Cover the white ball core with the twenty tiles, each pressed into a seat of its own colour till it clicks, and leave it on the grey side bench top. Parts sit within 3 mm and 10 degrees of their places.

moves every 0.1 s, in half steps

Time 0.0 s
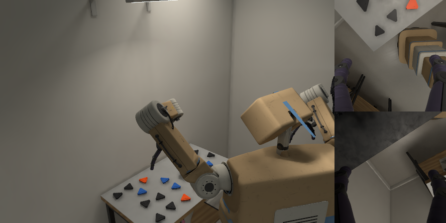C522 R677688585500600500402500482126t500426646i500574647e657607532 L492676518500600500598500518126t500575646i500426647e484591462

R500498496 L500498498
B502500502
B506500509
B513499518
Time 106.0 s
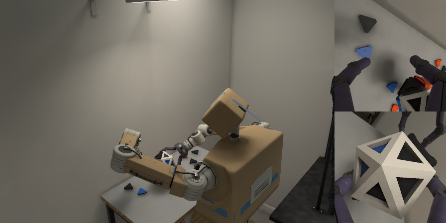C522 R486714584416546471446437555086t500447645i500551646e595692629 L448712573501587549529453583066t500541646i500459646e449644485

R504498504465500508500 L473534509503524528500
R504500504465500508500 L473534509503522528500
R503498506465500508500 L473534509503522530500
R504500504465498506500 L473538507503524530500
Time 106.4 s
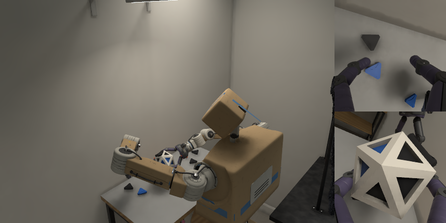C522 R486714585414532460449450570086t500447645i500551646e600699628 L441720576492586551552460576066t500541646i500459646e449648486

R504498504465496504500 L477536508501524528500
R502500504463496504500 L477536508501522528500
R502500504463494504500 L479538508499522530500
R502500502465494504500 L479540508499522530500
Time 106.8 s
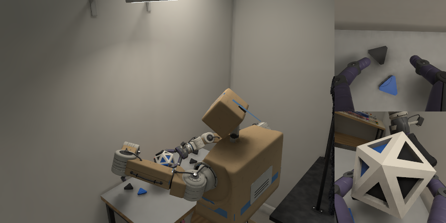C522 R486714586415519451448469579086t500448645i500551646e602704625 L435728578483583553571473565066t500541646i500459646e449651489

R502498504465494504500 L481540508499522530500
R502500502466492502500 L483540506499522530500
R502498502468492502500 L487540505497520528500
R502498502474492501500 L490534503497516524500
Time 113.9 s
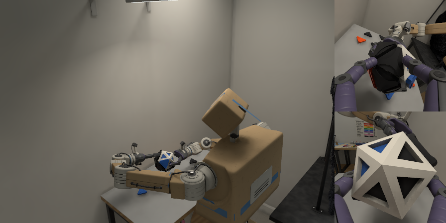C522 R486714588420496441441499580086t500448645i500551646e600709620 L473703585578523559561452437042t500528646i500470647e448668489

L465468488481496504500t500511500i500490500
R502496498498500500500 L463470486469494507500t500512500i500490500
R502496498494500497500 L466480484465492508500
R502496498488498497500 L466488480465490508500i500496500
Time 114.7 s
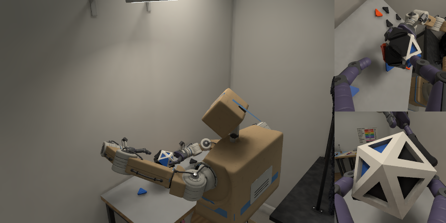C522 R486714588420493440440512579086t500449645i500552646e600711619 L457700578567554551572438471065t500541646i500459647e450650490

L484528480466484512500
R502496498498500500500 L488532483468484513500
L492534483466484512500
L494536485468482513500
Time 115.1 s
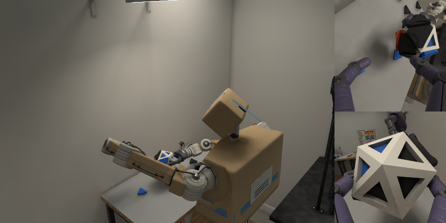C522 R486715588420492441440515579086t500449645i500552646e600711618 L453707574557570543579439494065t500541646i500459647e452645492

L495536487470482515500
L495538487470480515500
L497536490470480515500e518498534
L499538490472478515500e518506536
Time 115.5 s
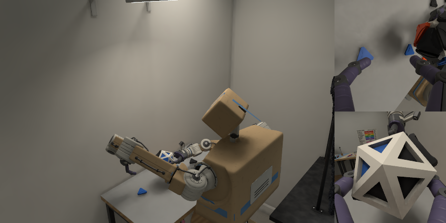C522 R486714588420492441440515579086t500449645i500552646e600711618 L451716572544583534584448518065t500541646i500459647e455641497

L501538490472478515500e518508536
L501538490474478517500e520510538
L501538494474478517500e522512541
L501540494476476517500e523518543
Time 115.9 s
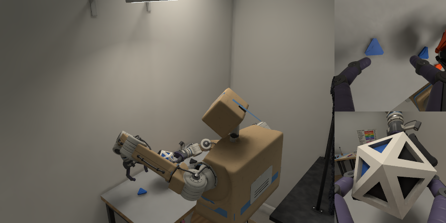C522 R486714588420492441440514579086t500449645i500552646e600711618 L450725570530593523583463541065t500541646i500459647e459643503

R502496498 L503542494476476519500e525524545
L502538496478476520500e525528545
L504542496478474520500e529530547
L504540496480476520500e531534548
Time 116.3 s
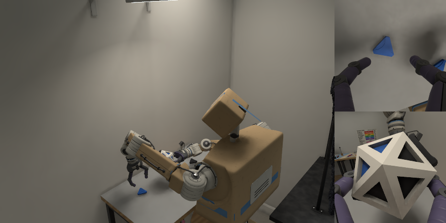C522 R486714588420492441440515579086t500449645i500552646e600711618 L450733570516598512579479558065t500541646i500459647e463647511

L504538496482478520500e533532546
L504534496486480519500e536532540
L504528496490484515500e529532531
L504522496493490511500
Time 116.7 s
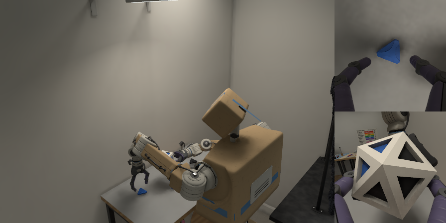C522 R486714588420492441440515579086t500449645i500552646e600711618 L450741569502600502570497571065t500541646i500459647e469653518

L502514496495494506500
hold
hold
hold
hold
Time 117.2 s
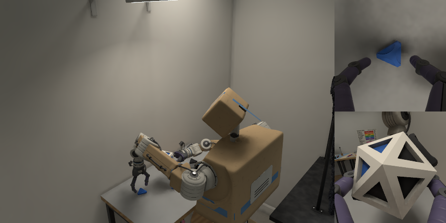C522 R486714588420492441440515579086t500449645i500552646e600711618 L450744569499600499567501574065t500541646i500459647e470655520

hold
L501498492
hold
hold
hold
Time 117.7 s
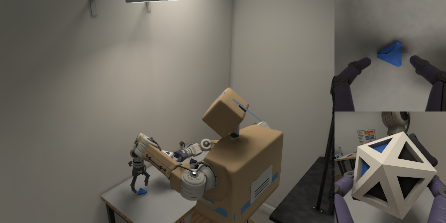C522 R486714588420492441440515579086t500449645i500552646e600711618 L450744569499600499567501574065t500541646i500459647e470655520

L503512494t500495500i500505500
L501524492
L501526494498498502500t500495500i500505500
L500518496t500495500i500505500e511530513
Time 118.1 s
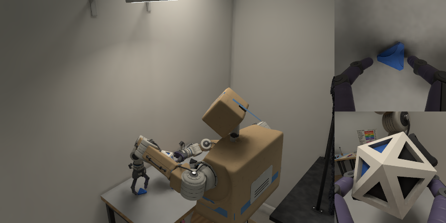C522 R486714588420492441440515579086t500449645i500552646e600711618 L449748568499600498567502574057t500536646i500463647e470658521

Re495496506 L502508496500500500500t500495500i500505500e505522507
Lt500495500i500505500e504512504
Lt500495500i500505500
L505500494t500495500i500505500
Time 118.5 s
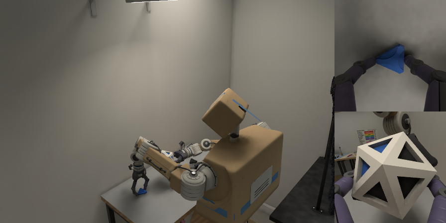C522 R486714588420492441440514579086t500449645i500552646e600711619 L449750568499600498567502574047t500531646i500468647e471660521

Lt500498499i500503499
Lt500495498i500508498
L503494494t500492498i500514497
L503478494502500500500t500491498i500514497
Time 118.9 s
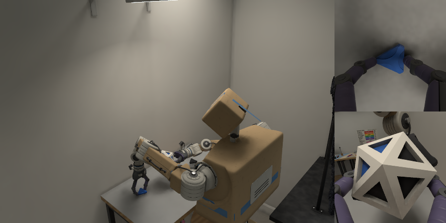C522 R486714588420492441440515579086t500449645i500552646e600711619 L449749568499600498567502574043t500530646i500470646e471660521

L504454496t500491498
L507428495506504497500
L511408493511506495500i500513497
L515394494515508494500
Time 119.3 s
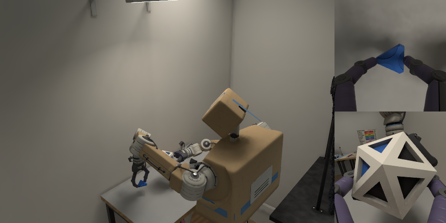C522 R486714588420492441440515579086t500449645i500552646e600711619 L451734569500600504569497572043t500530646i500470646e466650516

L521390494515508492500
L529388495517508492500
L535390496517508492500
L540394498517508492500
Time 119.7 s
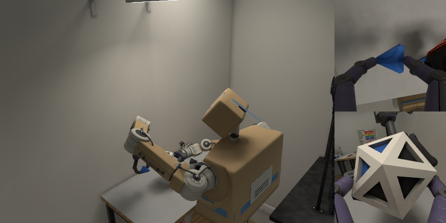C522 R486714588420492441440515579086t500449645i500552646e600711619 L457711569506598517573484566043t500529646i500470646e462636504

L546398501515508492500e508448467
L556404504515508492500e511452471
L565410509517508492500
L573434516517508494500
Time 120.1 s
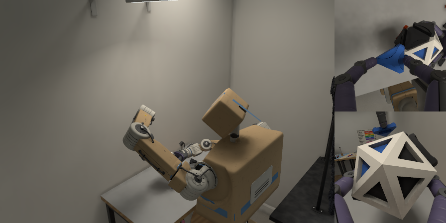C522 R486714588420492441440514579086t500449645i500552646e600711619 L467694571511596527575475561043t500529646i500470646e463626496

L574458522515508494500
L563496527513506495500
L547524527511504495500
L526532521506502497500
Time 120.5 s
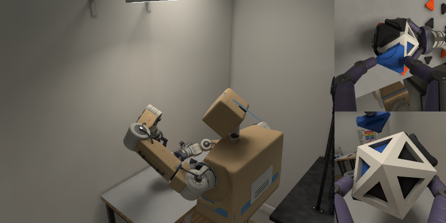C522 R486714588420492441440515579086t500449645i500552646e600711619 L480691577515593535577467555043t500529646i500470646e463627497

L513526511
L506514503
hold
hold
hold
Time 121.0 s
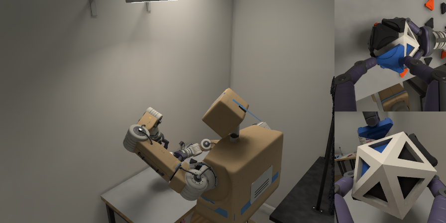C522 R486714588420492441440515579086t500449645i500552646e600711619 L481695578516592536577466554043t500529646i500470646e462629499

hold
hold
L500498500
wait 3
L502504502502500498500
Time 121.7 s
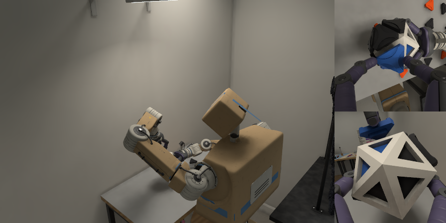C522 R486714588420492441440515579086t500449645i500552646e600711619 L481695579516592536577466554043t500529646i500470646e462630499

L503512506502500496500
L503514506
L504512504
L504510502
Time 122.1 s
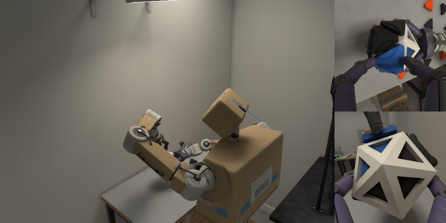C522 R486714588420492441440515579086t500449645i500552646e600711619 L482698581517592536576464554043t500529646i500470646e462632500

L504510502
L504510502
L504510502
hold
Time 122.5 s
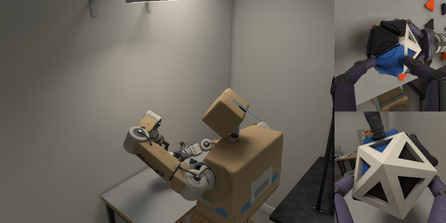C522 R487715588420492441440515579086t500449645i500553646e600711619 L482700581517592536576464554043t500529646i500470646e462633501

Rt500527499i500452489
L502496496
L501490494
L501490494
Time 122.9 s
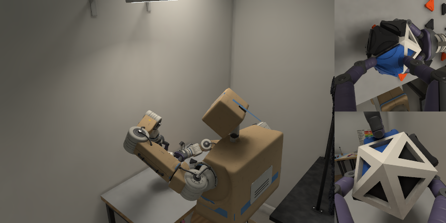C522 R487715588420492441440515579086t500449645i500553645e600711619 L482700581517592536576464554043t500529646i500470646e462633501

hold
hold
hold
L502494496t500496499i500507498
L501488492t500501500i500501500
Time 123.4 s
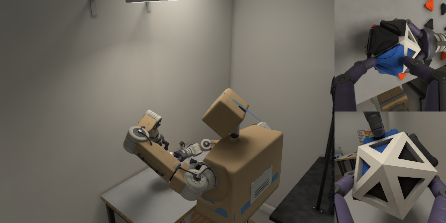C522 R486714588420492440440514579087t500449645i500552645e600711619 L482699581517592536576464554043t500529646i500470646e462632500

L496472483t500502500i500498500
L489456473500500502500t500505500i500495500
L479442449497498506500t500511500i500489500
L472444428493498509500t500510500
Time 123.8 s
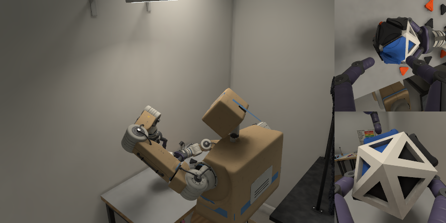C522 R486714588420492441440515579087t500449645i500552645e600711619 L479691575515592536577466554052t500534646i500466646e461628495

L473488419491498513500
R502496500500500498500 L480542423491496513500
R507498511503500490500 L492582443491496513500
R515498526506500483500 L507598469493496513500
